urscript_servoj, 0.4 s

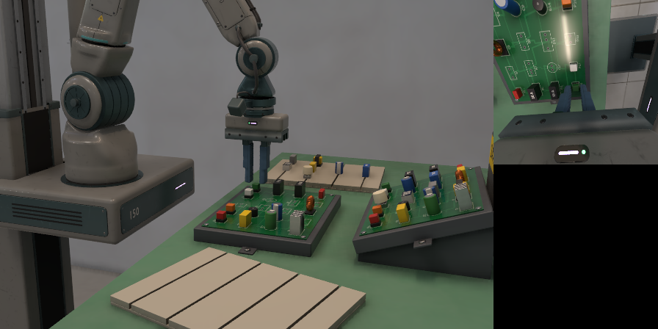R joints 8 11 13 137 -5 32 -80, 385 27 54, 0 0 -100, -100 1 0, 18. Torso joints 440. Camera 699 -937 327, -32 92 -24, 94 33 1
servoj([0.1350, 0.1996, 0.2334, 2.3952, -0.0838, 0.5543, -1.3967])
rq_move(214)
set_torso([0.440])

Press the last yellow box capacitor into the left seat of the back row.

servoj([0.0182, 0.1987, 0.2898, 2.2953, -0.0801, 0.6610, -1.2363])
rq_move(205)
